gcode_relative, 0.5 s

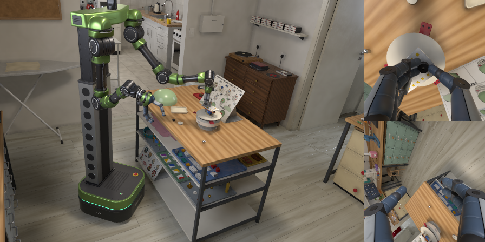R 505 -361 325, 62 -12 -78, -78 -1 -62, 72, tips 0 -45 145, 12 44 147, -12 44 147. L 666 291 183, 1 -7 -100, -9 99 -7, 15, tips 0 16 144, 12 -15 146, -12 -16 146. Base. Camera 1010 -1755 1093, -22 86 -47, 95 29 9

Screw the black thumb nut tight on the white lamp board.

T1 G91 G1 X0.1 Y0.4 Z0.1 A0.0 B0.0 C0.0 S72.7
T2 G91 G1 X0.4 Y-0.6 Z-0.8 A-0.3 B0.2 C-35.5 S0.0
T2 M100 (thumb) 0.0 -4.1 -2.4
T2 M100 (index) 0.0 2.3 -1.2
T2 M100 (middle) 0.0 2.6 -1.0
